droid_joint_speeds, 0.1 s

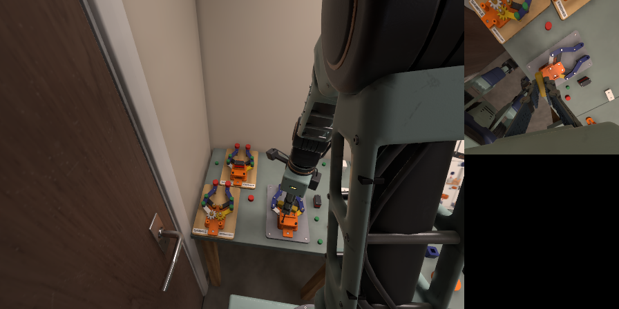R joints -37 18 -34 134 17 33 98, 363 31 950, 0 -1 -100, 95 -32 0, 14. Torso joints 399. Base. Camera -2 147 1536, 68 10 -73, 14 -99 0

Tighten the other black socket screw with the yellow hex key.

[-0.14, 0.06, -0.15, -0.01, 0.12, 0.01, 0.58, 1.00, 0.000, 0.000, 0.000, 0.00]
